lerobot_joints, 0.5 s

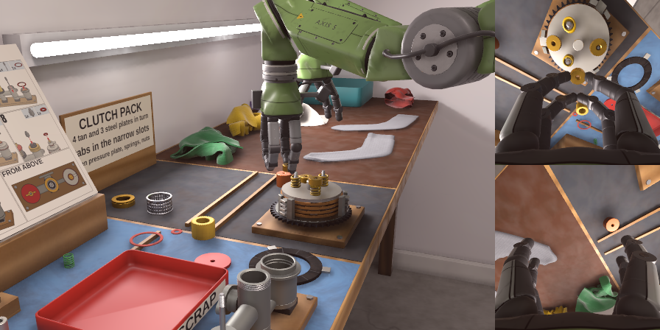R joints 23 -32 81 62 123 144 49, 415 -336 141, 0 0 -100, 63 78 0, 126, tips 18 -74 147, 18 74 146, -18 74 146, -18 -74 147. L joints -33 -20 83 40 47 -129 14, 426 -32 121, 0 0 -100, -41 91 0, 18, tips 18 17 146, 18 -17 146, -18 -7 143, -18 6 143. Torso joints 777. Base. Camera 247 833 391, 25 -92 -29, -96 -26 -1
{"right_j1.pos": 22.5, "right_j2.pos": -31.5, "right_j3.pos": 80.9, "right_j4.pos": 61.8, "right_j5.pos": 123.0, "right_j6.pos": 144.1, "right_j7.pos": 49.4, "right_grip.pos": 100, "right_thumb_x.pos": 18.0, "right_thumb_y.pos": -74.5, "right_thumb_z.pos": 146.9, "right_index_x.pos": 18.4, "right_index_y.pos": 74.2, "right_index_z.pos": 146.3, "right_middle_x.pos": -18.4, "right_middle_y.pos": 73.8, "right_middle_z.pos": 146.4, "right_ring_x.pos": -18.4, "right_ring_y.pos": -74.0, "right_ring_z.pos": 146.7, "left_j1.pos": -33.5, "left_j2.pos": -20.0, "left_j3.pos": 83.0, "left_j4.pos": 40.0, "left_j5.pos": 46.8, "left_j6.pos": -129.3, "left_j7.pos": 14.1, "left_grip.pos": 14, "left_thumb_x.pos": 18.1, "left_thumb_y.pos": 17.0, "left_thumb_z.pos": 146.1, "left_index_x.pos": 18.4, "left_index_y.pos": -17.0, "left_index_z.pos": 146.2, "left_middle_x.pos": -18.4, "left_middle_y.pos": -6.5, "left_middle_z.pos": 142.8, "left_ring_x.pos": -18.4, "left_ring_y.pos": 5.9, "left_ring_z.pos": 143.2, "t1.pos": 776.5, "forward.pos": 0.0, "left.pos": 0.0, "turn_left.pos": 0.0}

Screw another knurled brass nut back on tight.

{"right_j1.pos": 22.5, "right_j2.pos": -31.5, "right_j3.pos": 80.9, "right_j4.pos": 61.7, "right_j5.pos": 123.0, "right_j6.pos": 144.1, "right_j7.pos": 49.4, "right_grip.pos": 100, "right_thumb_x.pos": 18.0, "right_thumb_y.pos": -74.4, "right_thumb_z.pos": 146.9, "right_index_x.pos": 18.4, "right_index_y.pos": 74.1, "right_index_z.pos": 146.4, "right_middle_x.pos": -18.4, "right_middle_y.pos": 73.1, "right_middle_z.pos": 147.0, "right_ring_x.pos": -18.4, "right_ring_y.pos": -73.8, "right_ring_z.pos": 146.9, "left_j1.pos": -36.4, "left_j2.pos": -19.6, "left_j3.pos": 83.9, "left_j4.pos": 37.4, "left_j5.pos": 45.4, "left_j6.pos": -127.2, "left_j7.pos": 25.6, "left_grip.pos": 3, "left_thumb_x.pos": 18.1, "left_thumb_y.pos": 6.2, "left_thumb_z.pos": 142.2, "left_index_x.pos": 18.4, "left_index_y.pos": -1.8, "left_index_z.pos": 140.0, "left_middle_x.pos": -18.4, "left_middle_y.pos": -1.1, "left_middle_z.pos": 140.4, "left_ring_x.pos": -18.4, "left_ring_y.pos": 1.2, "left_ring_z.pos": 141.4, "t1.pos": 776.5, "forward.pos": 0.0, "left.pos": 0.0, "turn_left.pos": 0.0}
